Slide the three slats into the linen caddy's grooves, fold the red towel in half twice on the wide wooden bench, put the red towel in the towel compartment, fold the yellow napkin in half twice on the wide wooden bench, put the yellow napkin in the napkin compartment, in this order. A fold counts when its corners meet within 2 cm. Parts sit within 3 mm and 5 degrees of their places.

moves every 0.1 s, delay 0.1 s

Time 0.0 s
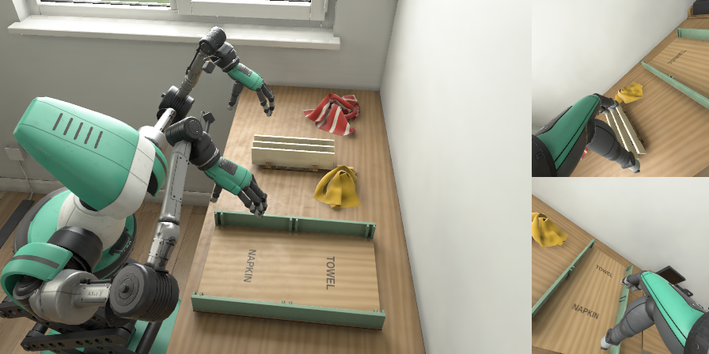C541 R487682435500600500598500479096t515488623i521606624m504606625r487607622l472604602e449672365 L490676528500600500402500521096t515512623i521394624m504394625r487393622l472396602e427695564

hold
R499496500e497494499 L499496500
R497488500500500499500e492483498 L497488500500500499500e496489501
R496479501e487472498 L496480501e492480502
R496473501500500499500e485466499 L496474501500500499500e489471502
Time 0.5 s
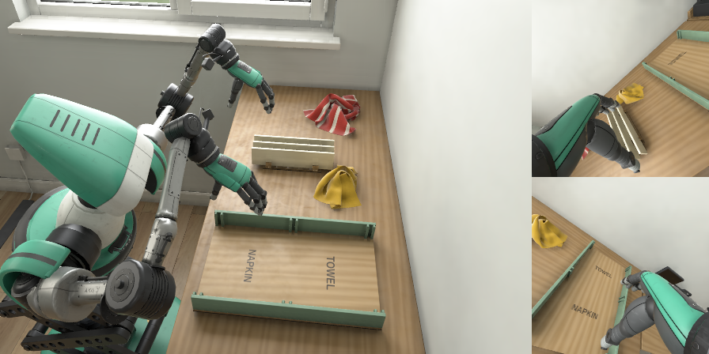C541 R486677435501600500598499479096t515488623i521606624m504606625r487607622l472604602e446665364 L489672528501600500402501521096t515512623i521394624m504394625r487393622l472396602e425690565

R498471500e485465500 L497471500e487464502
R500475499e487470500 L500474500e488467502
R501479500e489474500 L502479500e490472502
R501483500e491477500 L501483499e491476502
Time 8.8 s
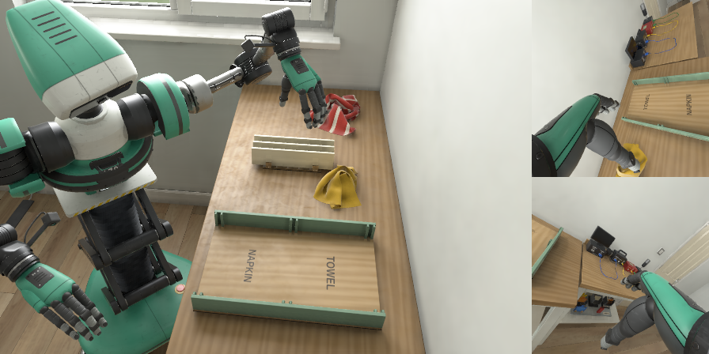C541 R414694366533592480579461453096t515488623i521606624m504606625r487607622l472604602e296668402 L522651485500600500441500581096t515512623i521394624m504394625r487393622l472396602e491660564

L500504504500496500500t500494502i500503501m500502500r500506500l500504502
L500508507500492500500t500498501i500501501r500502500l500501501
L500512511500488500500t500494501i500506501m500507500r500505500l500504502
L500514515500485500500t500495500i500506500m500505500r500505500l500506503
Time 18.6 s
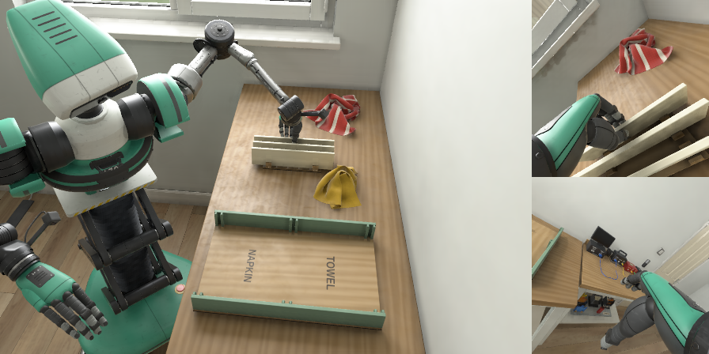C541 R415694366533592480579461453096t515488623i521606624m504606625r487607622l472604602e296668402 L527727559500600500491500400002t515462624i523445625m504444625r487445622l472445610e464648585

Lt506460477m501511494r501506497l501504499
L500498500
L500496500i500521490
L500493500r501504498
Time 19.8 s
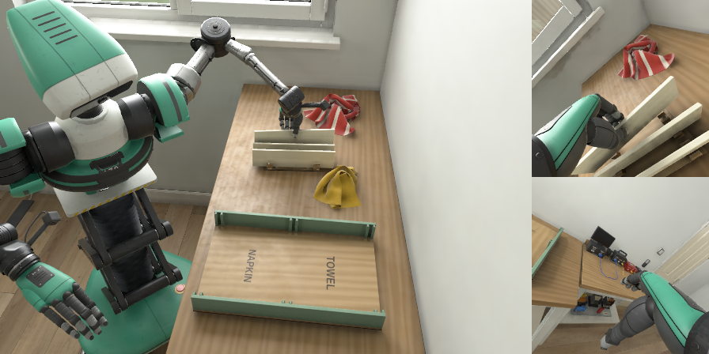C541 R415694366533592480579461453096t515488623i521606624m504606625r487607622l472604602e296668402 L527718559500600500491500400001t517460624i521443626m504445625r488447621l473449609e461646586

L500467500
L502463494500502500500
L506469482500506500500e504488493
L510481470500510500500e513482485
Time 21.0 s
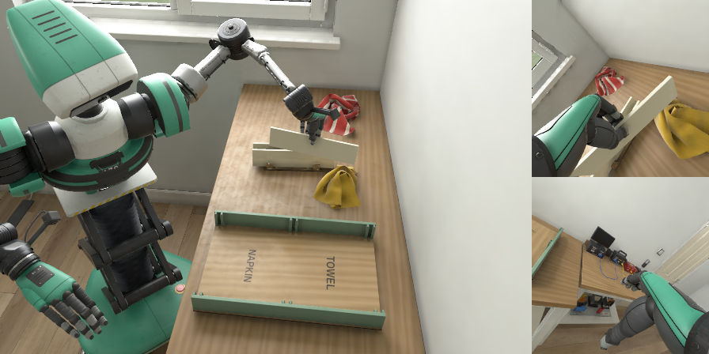C541 R414694366533592480579461453096t515488623i521606624m504606625r487607622l472604602e296668402 L540702521500600500448500415001t517460624i520443626m504445625r488447621l473448609e481644570

L516501459500514499500e521506478
L516501459499515500500t500464479i500526487r500501500l500501500e519502476
L514501459499515500500e516499476
L513500459499514499500
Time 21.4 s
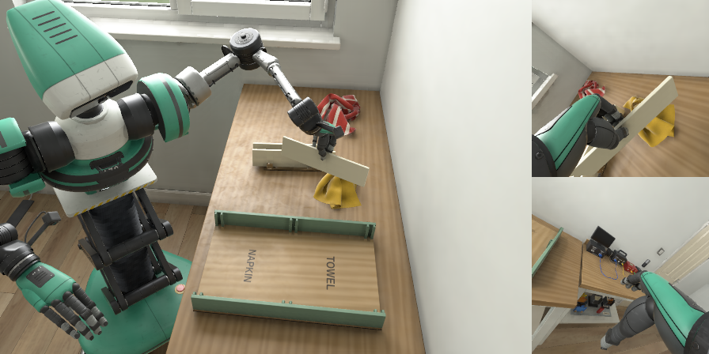C541 R415693366533592480579461453096t515488623i521606624m504606625r487607622l472604602e296667402 L547703503499600501431500428001t517460624i520443626m504445625r488447621l473449609e490645559

L513500459499514499500
L514499458499515499500
L515498457499515499500
L515499457499515500500
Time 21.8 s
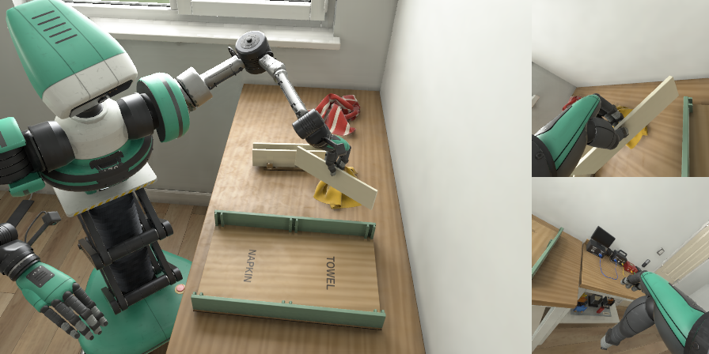C541 R415694366533592480579461453096t515488623i521606624m504606625r487607622l472604602e296667402 L553703485500600501417500444001t517460624i520443626m504445625r488447621l473449609e494641546

L515500457499515500500
L515500457499515499500t499464480r500503499
L513498457499515499500
L512497458499515499500
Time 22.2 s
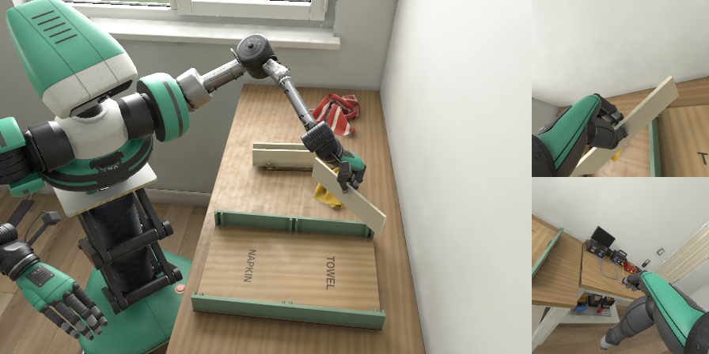C541 R415694366533592480579461453096t515488623i521606624m504606625r487607622l472604602e296667402 L560703464499600500406499466001t516460624i520443626m504445625r487447621l473449609e496638531

L513497458499515499500
L514498457500515499500
L514499457500514499500
L514500457499514499500
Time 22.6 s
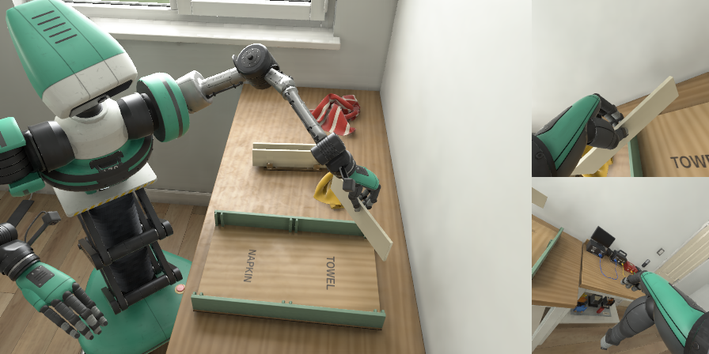C541 R415694366533592480579461453096t515488623i521606624m504606625r487607622l472604602e296667402 L566703449499600501401499484001t516460624i520443626m504445625r487447621l473449609e497639516

L515499456499515499500
L515501458499515499500
L514505460499514499500
L511510470499510499500
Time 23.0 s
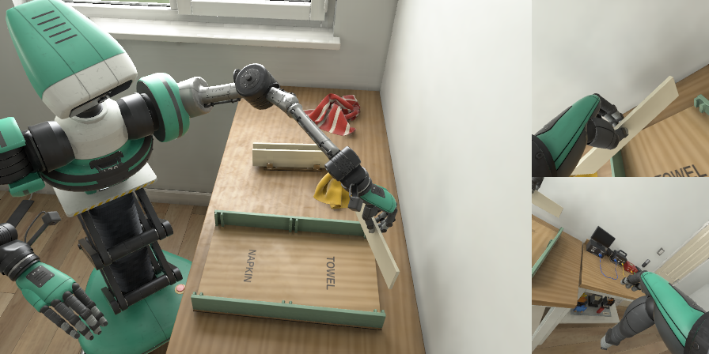C541 R414694366533592480579461453096t515488623i521606624m504606625r487607622l472604602e296667402 L573705429499600500400499507001t516460624i520443626m504445625r487447621l473449609e497647500

L505512485t498465480i499526487m501510495
L501509496
L500503500
hold
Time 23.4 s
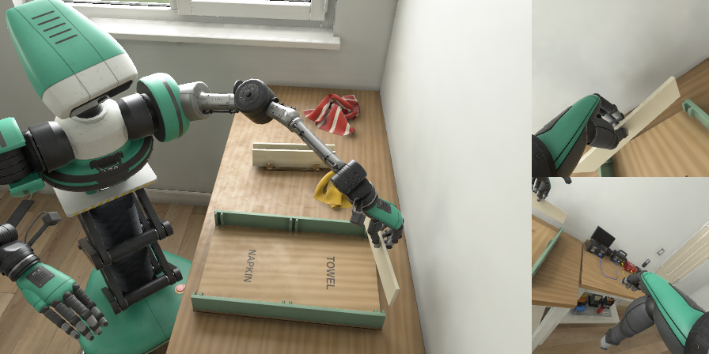C541 R415694366533592480579461453096t515488623i521606624m504606625r487607622l472604602e296667402 L574709427499600500400499509001t516460624i521443626m505445625r487447621l473448609e496651497

hold
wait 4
L499498500
Li498525487l501501499
L500499500
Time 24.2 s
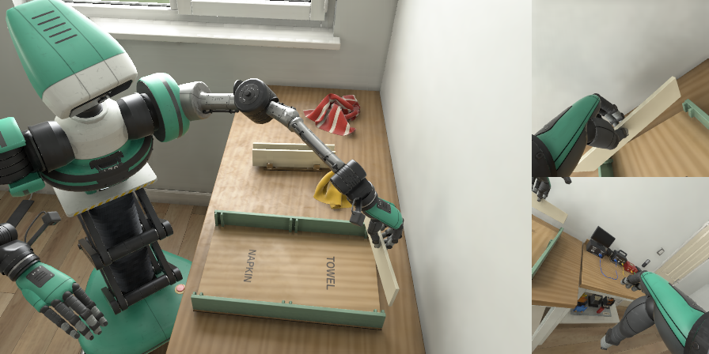C541 R415694366533592480579461453096t515488623i521606624m504606625r487607622l472604602e296667402 L574708427500600500400500509001t516460624i522443626m505445625r487447621l473448609e496651497

hold
hold
L499499500500501500500
L499500500500502499500
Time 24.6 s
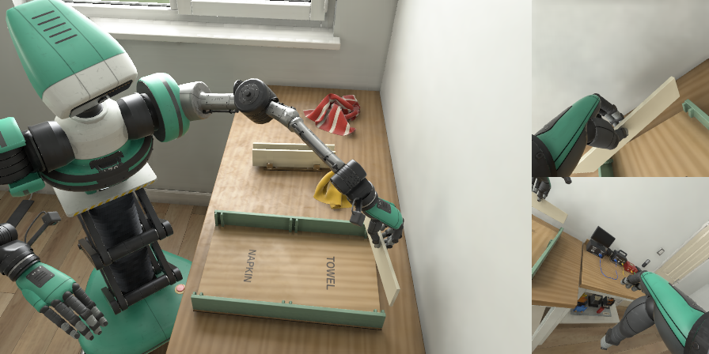C541 R415694366533592480579461453096t515488623i521606624m504606625r487607622l472604602e296667402 L574709427500600500401500510001t516460624i520443626m505445625r487447621l473449609e496651497

L500501501500503499500
L499502502500503499500
L499502501499504499500
L499502501499505498500
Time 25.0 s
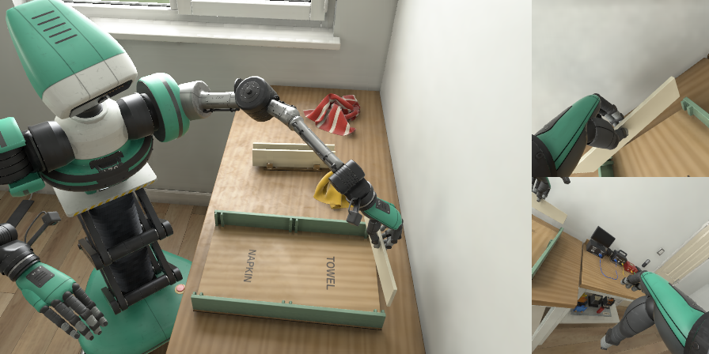C541 R415694366533592480579461453096t515488623i521606624m504606625r487607622l472604602e296667402 L574710427502600499401502515001t516460624i520443626m505445625r487447621l473449609e497650499

L499502501500505498500t497465481i499526487
L499502501500505499500
L499503500499505499500
L500504500499505498500
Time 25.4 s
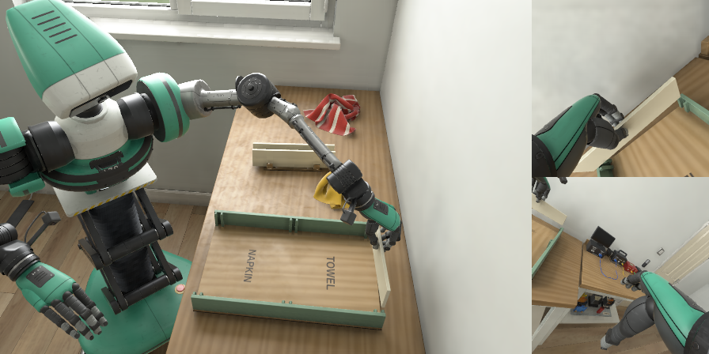C541 R415694366533592480579461453096t515488623i521606624m504606625r487607622l472604602e296667402 L573711427504600499403504522001t516460624i521444625m505445625r487447621l473448609e498649502

L500506501
L500506501500502500500
L499505500500501500500
L500503500
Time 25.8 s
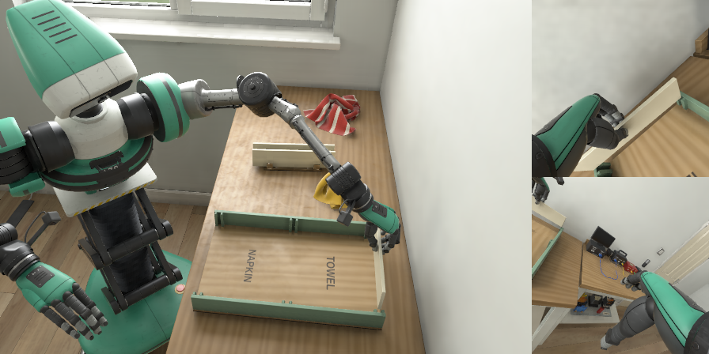C541 R415694366533592480579461453096t515488623i521606624m504606625r487607622l472604602e296667402 L574714427505600498403505525001t515460624i521444625m505445625r487447621l473448609e499650503

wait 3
L499499500t497464480m500509496
hold
L499499500501499500500
L499499500501499501500
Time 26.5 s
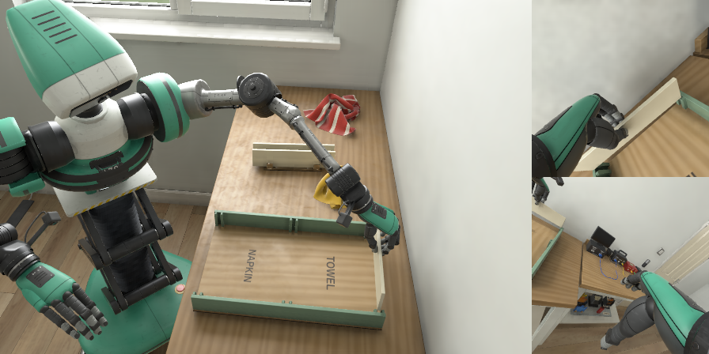C541 R415694366533592480579461453096t515488623i521606624m504606625r487607622l472604602e296667402 L574714427505600498403505525001t515460624i521444625m504445625r487447621l473448609e498650503

L499499499500499501500
L500499499500499501500
L500500499
L500501500501499500500
